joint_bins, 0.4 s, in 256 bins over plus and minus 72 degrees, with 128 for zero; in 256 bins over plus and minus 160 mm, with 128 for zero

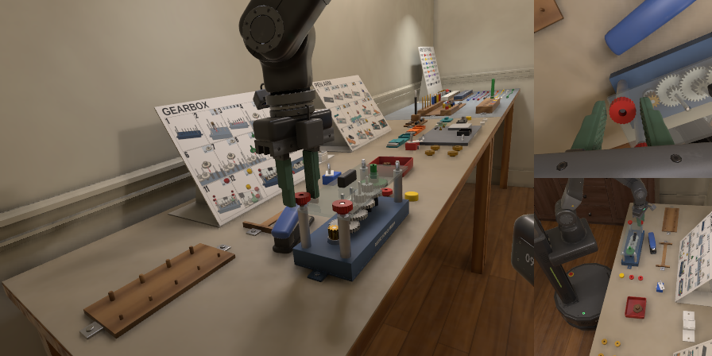R joints 10 34 101 0 44 -140, 460 -140 118, 0 0 -100, -77 -64 0, 36. Torso joints 471. Base. Camera 437 336 287, 14 -95 -28, -99 -11 -12

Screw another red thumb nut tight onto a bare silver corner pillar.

128 128 128 128 128 108 41 128 128 128 128
